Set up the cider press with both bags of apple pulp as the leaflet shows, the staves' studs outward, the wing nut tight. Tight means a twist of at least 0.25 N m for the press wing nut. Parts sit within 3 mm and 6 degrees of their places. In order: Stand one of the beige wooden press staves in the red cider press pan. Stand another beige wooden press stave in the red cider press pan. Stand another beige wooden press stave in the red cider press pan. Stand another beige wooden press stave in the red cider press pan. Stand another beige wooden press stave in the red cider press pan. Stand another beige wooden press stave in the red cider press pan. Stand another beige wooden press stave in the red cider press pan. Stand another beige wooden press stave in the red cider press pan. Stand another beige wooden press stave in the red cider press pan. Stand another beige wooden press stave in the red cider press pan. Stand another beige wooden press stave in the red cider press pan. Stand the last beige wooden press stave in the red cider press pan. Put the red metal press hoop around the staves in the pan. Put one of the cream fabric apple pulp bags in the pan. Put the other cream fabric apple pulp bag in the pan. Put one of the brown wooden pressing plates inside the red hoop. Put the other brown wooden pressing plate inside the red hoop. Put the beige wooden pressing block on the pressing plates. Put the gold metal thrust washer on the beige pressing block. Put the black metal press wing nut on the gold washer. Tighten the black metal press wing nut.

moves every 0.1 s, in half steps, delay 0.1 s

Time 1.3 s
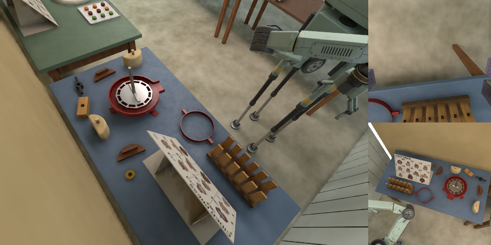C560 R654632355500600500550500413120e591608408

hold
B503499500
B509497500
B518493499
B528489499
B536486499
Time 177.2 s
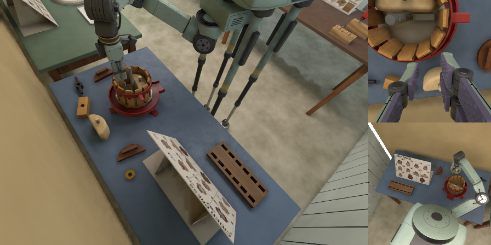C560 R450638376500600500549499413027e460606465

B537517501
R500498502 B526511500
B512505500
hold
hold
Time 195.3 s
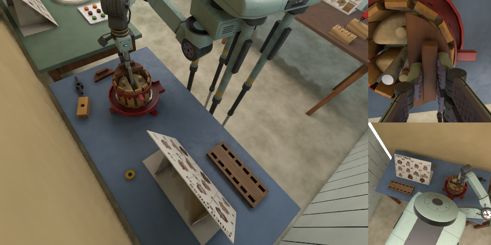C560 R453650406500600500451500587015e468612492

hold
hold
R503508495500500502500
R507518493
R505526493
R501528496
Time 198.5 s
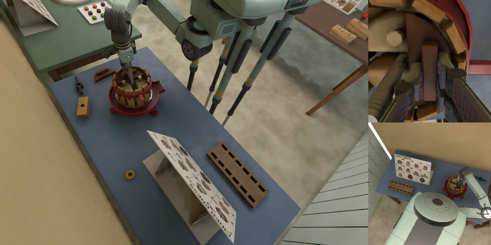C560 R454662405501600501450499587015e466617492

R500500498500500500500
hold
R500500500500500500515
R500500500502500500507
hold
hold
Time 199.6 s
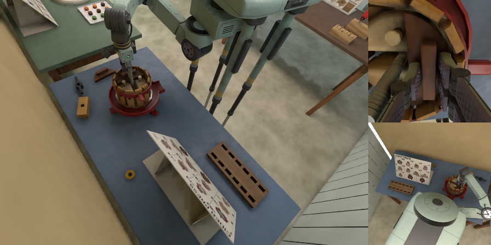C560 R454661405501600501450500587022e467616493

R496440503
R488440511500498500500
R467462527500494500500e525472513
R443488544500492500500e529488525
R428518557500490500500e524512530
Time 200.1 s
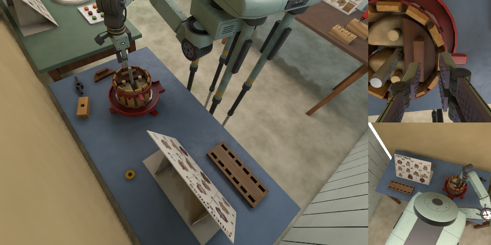C560 R447649411501600501447500585023e471610494

R417540563500488500514e527512531
R413552564500488502500e520520527
R413558564498488502500
R416562559498488502500
R419566557500488502500
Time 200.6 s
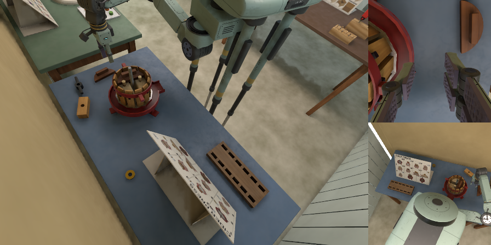C560 R424663428501600500438501578037e474619501

R425570554500488502500
R427576551501488504500
R445574539501492504500
R460570526500494502500
R480552514
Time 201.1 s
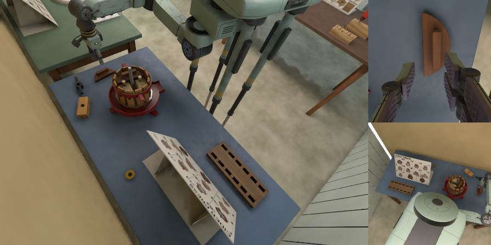C560 R408680439501600500431501573037e473628502

R493538505
R500520500
R500510500
hold
hold
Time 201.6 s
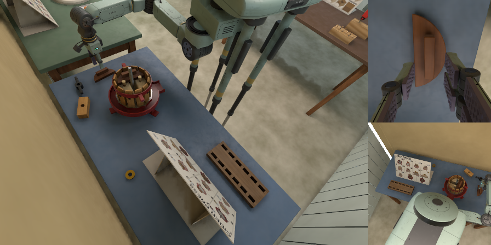C560 R406688441500600500431500572037e472633502

R500500500
hold
R500502500
R500514500
R500530498
R500544500
R500550500
R500540500
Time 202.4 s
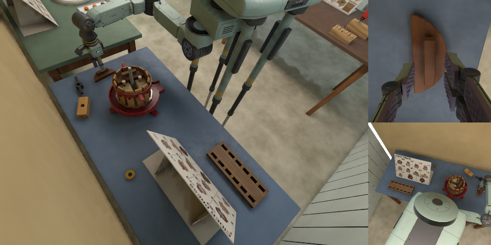C560 R406694441500600500431500572037e472636502

R500524502
R500512500
R500508500498502502464
hold
R500500502500500500500
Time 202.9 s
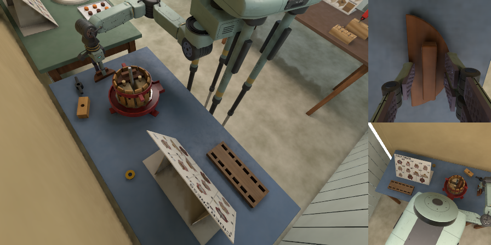C560 R406701441500600500431500573037e473639503

hold
hold
hold
hold
hold
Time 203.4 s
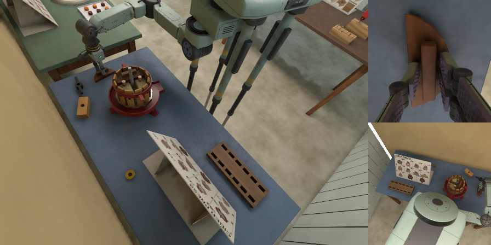C560 R406700441500600500431500573017e473639503

hold
hold
R500498500
R500476500
R498446500
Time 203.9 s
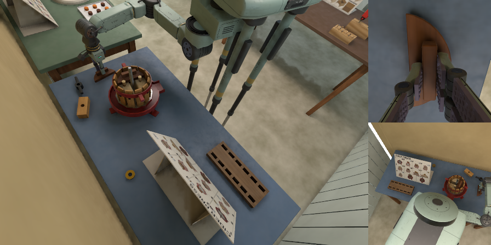C560 R406700441500600500431500573015e473638503

R500410498
R499386496
R499374496
R499374496
R503378495500492500500e504420481
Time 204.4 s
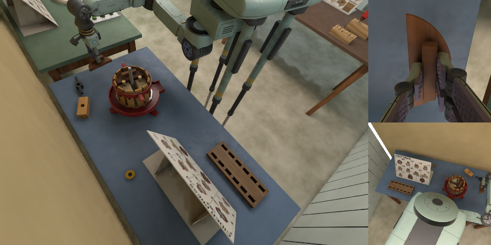C560 R406675440499600500431500573015e473626501

R512380489500482500500e508418480
R530404476502460500500
R543432459500436500500
R555456446500418498500
R562466441502408498500
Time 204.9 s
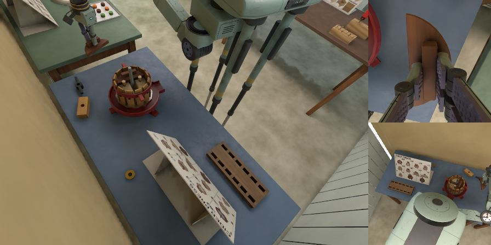C560 R412647435499600500413499549015e474610497

R566470440502404500500e497478486
R564472441500406498500e497478486
R569470437500404498500
R569472437500406498500e488486478
R567470436500404498500e486478472
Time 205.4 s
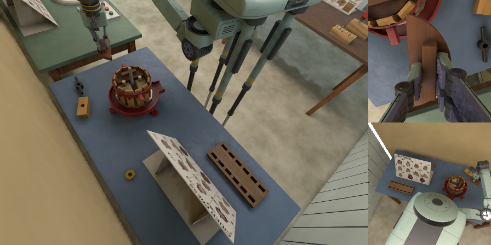C560 R432638417499600500411499455015e471606492

R565466436500404498500e473492465
R565468438500406498500e463502458
R568472440500406498500e476484460
R568474440500406498500e475482454
R566474440500406500500e462498442
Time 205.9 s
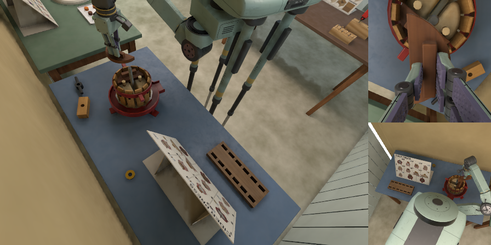C560 R450629400500600500480500402015e464602481

R559482446500414500500e460506441
R548496454500430498500e482490459
R534530467500448498500e490500480
R520566480500466498500e485526495
R508588488500484498500
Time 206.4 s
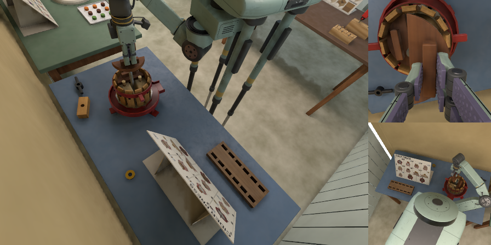C560 R463631388500600500545500411015e457604471

R501592494
R500570498
R500544502
R501522504
R500508502
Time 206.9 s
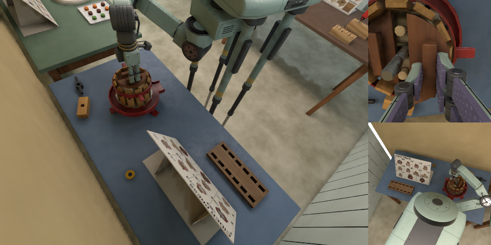C560 R464650387500600500549500413015e454613473

hold
hold
R497506505498498500500e509494513
R494514509e514492522
R496520509e512494520
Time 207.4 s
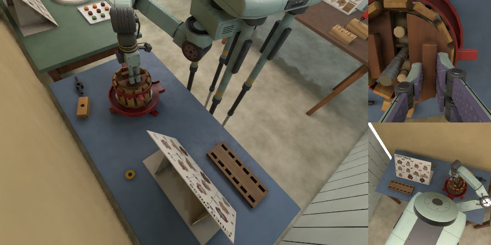C560 R464651387500600500549499413015e455613474

R501522504e509496515
R500524502e506498509
R498526500
R498524500
R500520500
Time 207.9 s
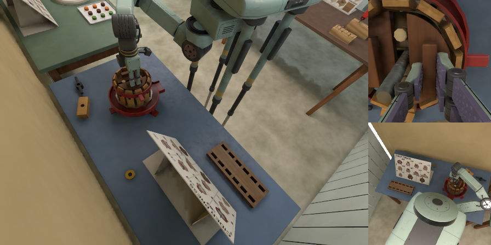C560 R463658388500600499550499413015e457613478

R502514500
R502510500
R500508500
hold
hold
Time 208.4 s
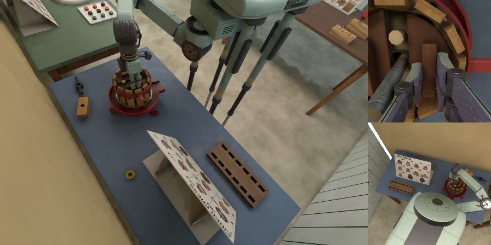C560 R463661388500600499550499413015e456614478

R500500500
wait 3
R500500500500500500514
R500500500500500500506
hold
hold
R498492502
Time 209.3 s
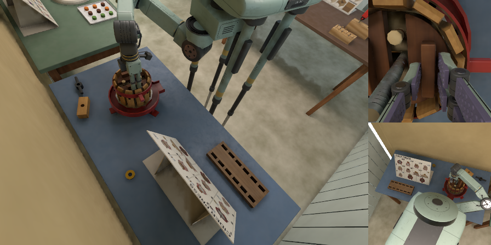C560 R463661388500600500550500413021e456614477

R498474502498500498500
R496448503
R496416503
R498400500
R498400500
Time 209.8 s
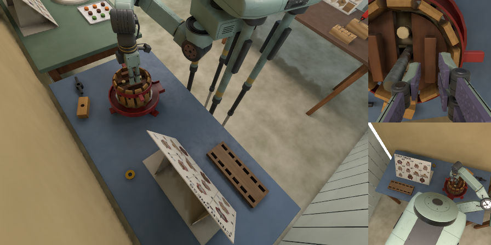C560 R463647388500600498550498413022e458607476

R492420512e515464495
R481450536502502500500e520484520
R471478559e520510541
R465496568e531512555
R467514561502500502500e541500555
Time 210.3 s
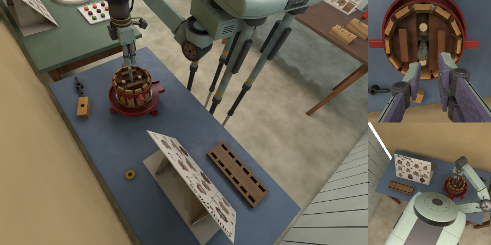C560 R458632398501600499549499413022e464605483

R478538541e527512542
R488558521e507528525
R497566507e500532518
R501562504
R502546500
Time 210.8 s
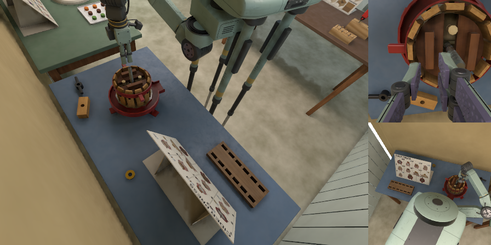C560 R454645406500600500549500413022e467611491

R500530498
R500518500
R500508500
hold
hold
